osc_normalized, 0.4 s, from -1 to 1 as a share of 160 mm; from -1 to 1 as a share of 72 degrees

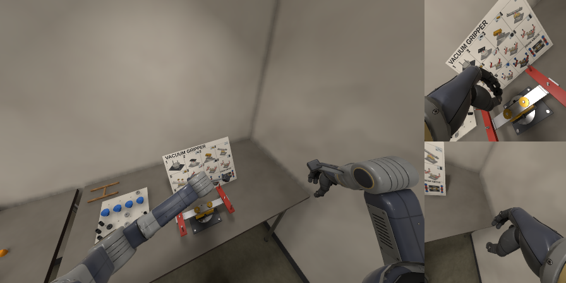R 393 -391 369, 0 0 -100, 92 -39 0, 44, tips 15 18 124, 24 76 125, 6 76 125, -10 40 66, -22 39 59. L 519 22 198, 0 0 -100, -98 -22 0, 17, tips 14 -31 124, 24 -64 125, 6 -62 124, -10 -43 56, -22 -42 51. Base. Camera 120 -7 805, 79 -5 -61, -7 -100 0

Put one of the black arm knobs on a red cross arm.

[0.000, 0.000, 0.000, 0.000, 0.000, 0.000, 0.08, 0.000, 0.000, 0.000, 0.000, 0.000, 0.000, 0.000, 0.000, 0.000, 0.000, 0.000, 0.000, 0.000, 0.000, 0.000, 0.021, -0.535, -0.047, 0.004, -0.004, -0.058, 0.95, 0.000, 0.000, 0.000, 0.000, 0.000, 0.000, 0.000, 0.000, 0.000, 0.000, 0.000, 0.000, 0.000, 0.000, 0.000, 0.000, 0.000, 0.000]
